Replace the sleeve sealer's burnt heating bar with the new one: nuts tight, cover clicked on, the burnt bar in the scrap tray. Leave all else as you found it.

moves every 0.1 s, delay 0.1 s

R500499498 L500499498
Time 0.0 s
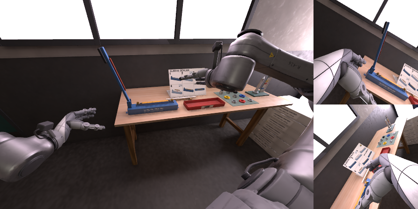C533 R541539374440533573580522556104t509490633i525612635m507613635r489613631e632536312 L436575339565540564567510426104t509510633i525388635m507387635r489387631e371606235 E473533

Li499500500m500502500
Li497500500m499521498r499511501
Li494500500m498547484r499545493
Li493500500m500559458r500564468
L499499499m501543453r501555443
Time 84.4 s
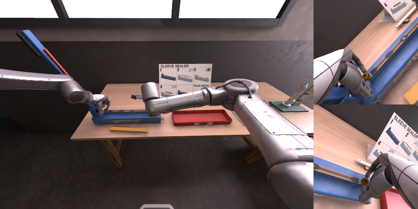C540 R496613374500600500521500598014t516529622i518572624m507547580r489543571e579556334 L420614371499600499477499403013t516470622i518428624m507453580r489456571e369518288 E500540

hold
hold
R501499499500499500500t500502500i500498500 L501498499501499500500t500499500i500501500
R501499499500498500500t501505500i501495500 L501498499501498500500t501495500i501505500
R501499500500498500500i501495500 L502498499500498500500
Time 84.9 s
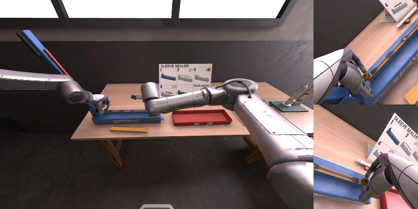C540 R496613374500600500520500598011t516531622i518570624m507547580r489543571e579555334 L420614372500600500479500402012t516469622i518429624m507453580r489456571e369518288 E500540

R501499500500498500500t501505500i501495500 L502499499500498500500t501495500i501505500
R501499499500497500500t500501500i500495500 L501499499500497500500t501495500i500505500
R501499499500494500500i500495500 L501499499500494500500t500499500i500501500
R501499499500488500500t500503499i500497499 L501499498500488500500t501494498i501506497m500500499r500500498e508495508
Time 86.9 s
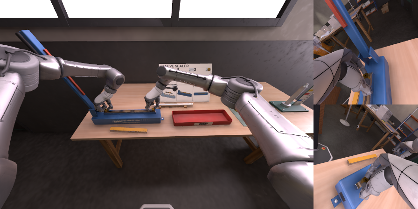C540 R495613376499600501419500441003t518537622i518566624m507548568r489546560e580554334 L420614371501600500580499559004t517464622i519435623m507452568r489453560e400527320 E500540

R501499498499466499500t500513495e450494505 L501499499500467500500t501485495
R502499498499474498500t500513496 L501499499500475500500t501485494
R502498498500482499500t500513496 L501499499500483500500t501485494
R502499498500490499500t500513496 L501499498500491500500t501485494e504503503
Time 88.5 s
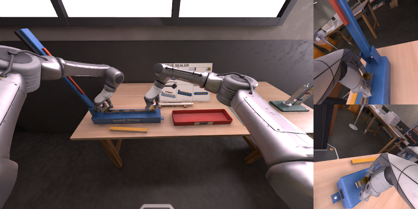C540 R495613376502600501412502453010t517533622i518570624m507548568r488547561e580550334 L420614371501600500589499546011t517468622i518430623m507452568r489453561e399525319 E500540

R501498498500549502500m500498508r501497507e538474489 L501497498500548501500t500502500m500502508r500501506
R501498497501544502500t500499500i500499500m500499508r501498507 L500498498500543501500m500500507r500501506
R501499498501541501500i500499500m500500506e514464492 L499499499501540500500m500499505r500501505
R500499497500538502500m500501504r500500503e509476494 L500499499501537499500m500499504r500502504
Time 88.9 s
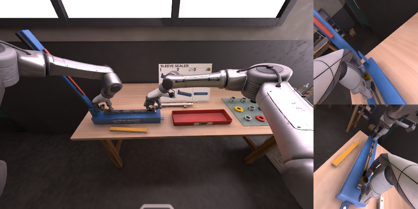C540 R496613376502600501401502511014t516529622i518573623m507546577r490543569e591540331 L420614371501600499599499487014t516470622i518428624m507453577r489455568e394520315 E500540

R499499496500535502500e513508496 L500499499500534500500r500501503
R500500496501534501500e516542498 L500499499500534500500
R501500498501542501500r500500501 L501499500501541500500
R501499498501551501500 L501498500501549499500
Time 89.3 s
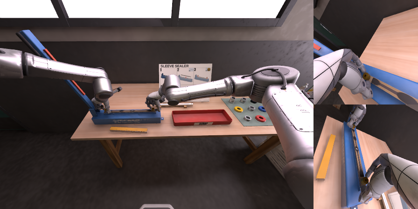C540 R496613375502600499426502568014t516530622i518572623m507547580r489543571e596546329 L419614371500600499572499431014t516470622i518428624m507453580r489456571e383516305 E500540

R499499497501554501500 L499498498500552499500e469499467
R498499497501553500500 L498499498500552499500
R499499498501546500500 L499499499501545498500
R500499499501537499500 L499499500501536498500
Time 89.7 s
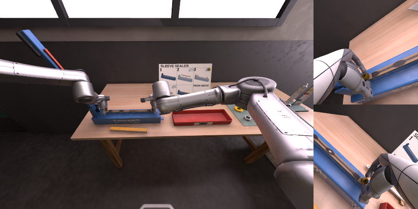C540 R496613375500600499492501600014t516530622i518572623m507547580r490543572e587554333 L420614371499600498506498400014t516470622i518428624m507453580r489456571e372516292 E500540

R501500499501526499500 L500498501501525498500e492504491
R501499498501517499500e479496505 L501498501501516498500
R501499498500510499500e487491503 L502498500500509499500
L500499499500503499500
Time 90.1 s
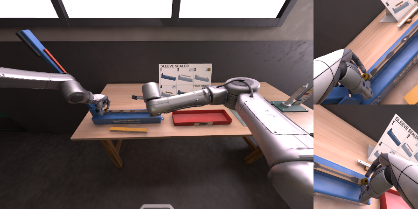C540 R496613374500600500520500598014t516530622i518572623m507547580r490543572e580555334 L420614371499600499479499402014t516470622i518428624m507453580r489456571e370517288 E500540

hold
L501499499
hold
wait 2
L502499499
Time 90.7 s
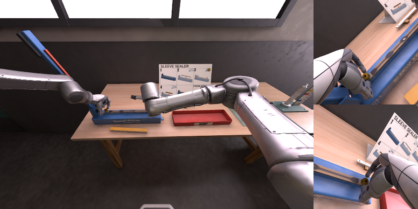C540 R496613374501600500521500598014t516530622i518572623m507547580r490543572e578553335 L420614372500600499478499403014t516470622i518428624m507453580r489456571e369517288 E500540

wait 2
R501499499501499501500 L501498499500499500500i500501500
R501499499501498501500t501504500i501496500 L501498499500498500500t501496500i501504500
R501499499500498500500t501505500 L501499498500498500500t501495500i501505500
R501499499500498500500i501495500 L501499498500498501500i501505500
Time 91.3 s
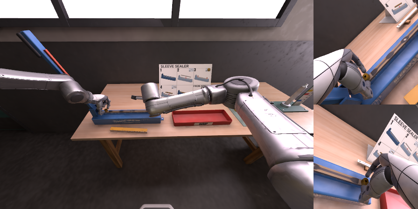C540 R496613374500600500520500598011t516531622i518571623m507547580r490543572e579553334 L420614372500600499479499402011t517469622i518430624m507453580r489456571e369517289 E500540

R501499499500498500500t500500501i500495500 L501499499500497501500t501495500i500505500
R501499499500497500500t500499500 L502499499500497500500t501495500i500505500
R501499499500496500500i500495500 L502499499500496500500t500499500i500501500
R501499499500493500500t500502499i500499500 L501499499500493500500t500495498i501505497m500500499r500500499
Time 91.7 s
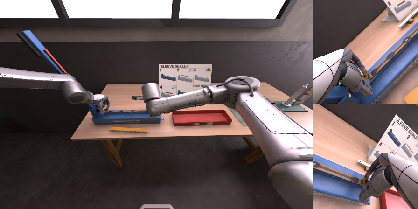C540 R496613374500600500516500599008t517532623i518566624m507547580r490543572e580553334 L420614372500600499483499401006t517465623i518433624m507453580r489456571e370516289 E500540

R501499499500488500500t501507498i501495498m500500499r500500498 L501499499500488500500t501491496i502509495m500500496r500500497
R501499499500483500500t501511497i502492496m500500496r500500497 L502499498500483501500t501487495i502512494
R502499499500477501500t501510497r500500497e519496495 L502498498500477501500t501488496m500500497r500500497e507499509
R502499499500472501500t501510497i502491495m500500496r500500497 L501498499501472501500t501488496m500500497r500500497e514498516
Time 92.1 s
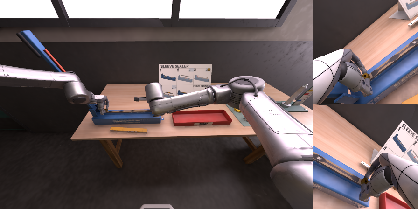C540 R496613374501600500499500600006t517534622i519565624m507547579r490543570e584553333 L420615371500600499500499400004t517464621i519434623m507453577r489456569e371516291 E500540

R501499499500467501500t500511497i501490495m500500497r500500497 L501498499500466501500t501489496m500500497r500500497
R501499499500462501500t501511497i502489495m500500497r500500497 L502498499500462501500t500489496m500500497r500500497
R502499499500458501500t501511497m500500497r500500497e521487492 L502499498500459501500t500489497m500500497r500499497
R502499499499457501500t501511497i502489495m500500497r500501497 L502499498499457501500t500489497m500500497r500499497
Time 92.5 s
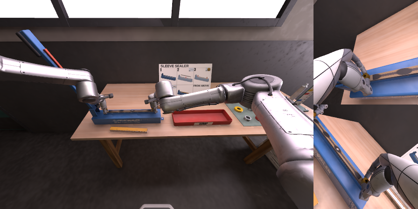C540 R496613375501600500446500584004t517536622i519565623m507547574r490543566e596547330 L420614372501600500553499415004t517463621i518434623m507453573r489456565e380515301 E500540

R501499499499458501500t500510497m500500497r500501497 L502499498499458501500t500489497m500500497r500499497e532504530
R501499499500460501500t501510496m500500497r500501497 L502500498499460501500t500489496m500500497r500499497
R502499500500462501500t501510497m500500497e490488503 L502499499499461501500t500489496m500499498
R501499500500464500500t500510497m500501498r500501498e490513505 L501499499499462501500t500489496m500499498r500499499
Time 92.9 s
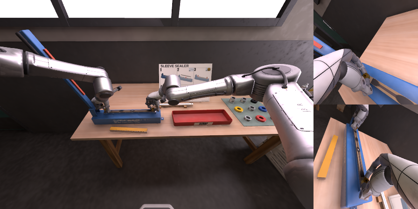C540 R496613375501600501410501544004t517536622i519565623m507547570r490545563e596539329 L420614371501600500589499455004t517463622i518434623m507453570r489455562e388516309 E500540

R501498500500463500500t500510497m500501498 L502500499499462501500t500489497i502512495r500499499
R501499499499459500500t500510497r499502499 L502500499499460500500t500489497
R501499499499457500500t500509497 L502500499500458500500t500489497
R500499498498457500500t500509497i502487494 L501499499500459500500t500489497
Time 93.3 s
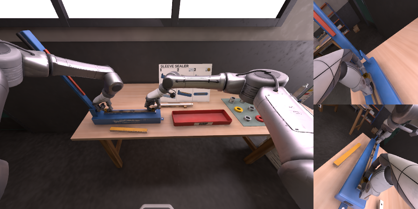C540 R495613376500600502402500480004t517537622i519566623m507548568r489546560e587549332 L420614371501600500598499520004t517463622i518434623m507452568r489454560e398523318 E500540

R501499498499460499500t500509497 L502499499499461500500t500489496
R501499498499464499500t500509497 L502499499499464500500t500489496
R501499498499467499500t500509497 L502499498500469500500t500489496
R501499498499472499500t500509497e459501504 L502499498500473500500t500489496
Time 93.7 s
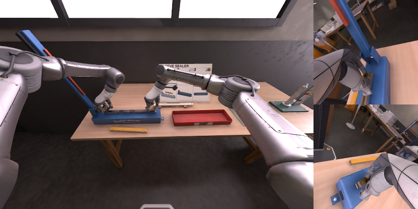C540 R495613376499600501428500431004t517537622i518566623m507548567r489547560e572554335 L420614371501600500571499570004t517463622i518434623m507452568r489454560e401530321 E500540

R502499498499477499500t500509497 L502499499500478500500t500489497
R502499498500482499500t500509497e471495501 L502499499500484500500t500489497
R502499498500488499500t500509497 L502498499500489500500t500489497
R502499498500492499500t500509497 L502499498500492500500t500489496
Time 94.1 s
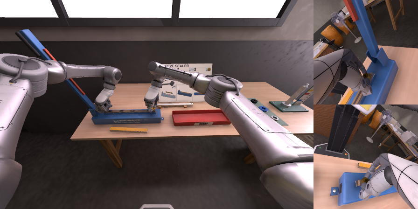C540 R495613375499600501451500413004t517537622i518566623m507548567r489547560e563553336 L421614371501600500549499587004t517463622i518434623m507452568r489454560e401533322 E500540

R501499499500495499500t500509497 L501499498500495500500t500489496
R501498499t500510497 L501498499t500489496
R502497498t500509497 L501497499t500489496
R502496498t500509497 L502496498t500489496
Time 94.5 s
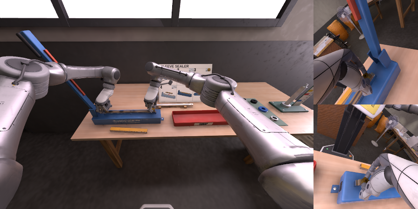C540 R495613375500600500458500409004t517536622i518565623m507548567r489547560e560553336 L421614371501600500542500591004t517463622i518434623m507452568r489454560e401535322 E500540

Rt500510496 L502496498t500489496
Rt500510496 Lt500489496
Rt500510497 Lt500489497
Rt499510497 Lt499489497
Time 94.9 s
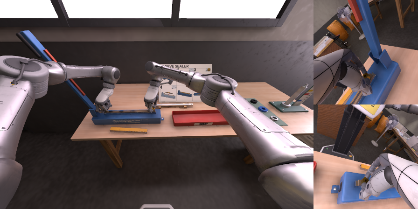C540 R494613375500600500458500409004t517536621i518565623m507548567r489547560e559552336 L421614371501600500542499591004t517463621i518434623m507452568r489454560e401534322 E500540

Rt499510497 Lt499489497
Rt499510497 Lt499489496
Rt499510497 Lt500491497i502510496
Rt499510496 Lt500496499i501504499
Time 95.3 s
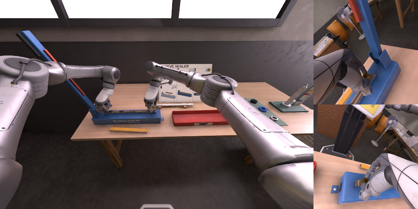C540 R494613375500600500458500409004t517536622i518565623m507548567r489547560e559552336 L421614371501600500542499591004t517463622i518434623m507452568r489454560e401534322 E500540

Rt499510496 Lt500501500i500500501
Rt499510496 Li500499500
Rt499510497 Lt500501500
Rt499510497 Lt500501500i500499499
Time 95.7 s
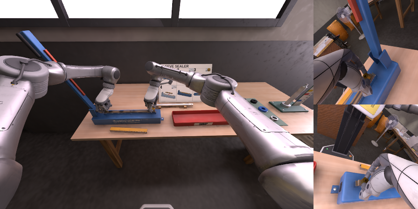C540 R494613375500600500458500409004t517536622i519565623m507548567r489547560e559552336 L421614371501600500542499591007t517465622i518433625m507452568r489454560e401534322 E500540

Rt499510497 Lt500502500i500498499
Rt499510497 Lt499505500i499495499m500501503r500501502
Rt499510497 Li499496500m500501506r500501505
Rt499510496 Li499498500m500501506r500501507
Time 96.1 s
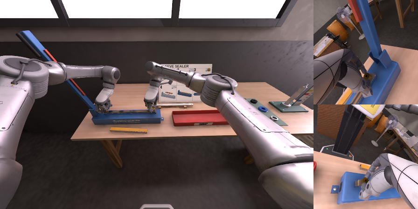C540 R494613375500600500458500409004t517536622i519565623m507548567r489547560e559552336 L421614371501600500542499591011t517468622i518429623m507452569r489454561e401534322 E500540

Rt499510496 Lm500500507r500501506
Rt499510496 L501499499501501500500m499500506r500501505
Rt499510497 L501499499501502500500m499500505r500502504
Rt499510497 L501499498500506500500m500500503r500501503
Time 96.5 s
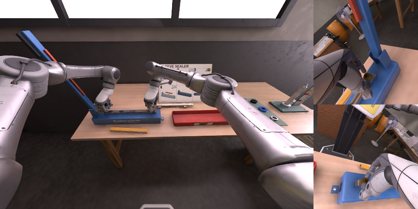C540 R494613375500600500458500409004t517536621i519565623m507548567r489547560e559552336 L421614371501600501543499590014t516470622i518428623m507453578r489456568e401534322 E500540

Rt499510497 L501499498500512500500m500500502
Rt499510497 L500499498500521501500r500500501
Rt499510497 L500499498500530501500e506487500
Rt499510497 L501498498500539500500
